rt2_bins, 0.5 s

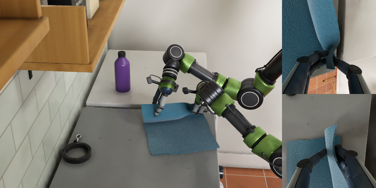R 650 -195 65, 33 22 -92, 21 -97 -15, 0, tips 0 -10 147, 12 7 148, -12 7 148. L 493 -235 65, 24 -46 -86, -7 -89 46, 0, tips 0 6 143, 12 -9 145, -12 -10 145. Camera 546 1277 970, 10 -87 -49, -99 -11 -1

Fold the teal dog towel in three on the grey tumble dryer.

0 125 140 107 106 126 119 255 128 128 128 128 128 128 128 128 128 125 140 109 128 128 128 255 128 128 128 128 128 128 128 128 128
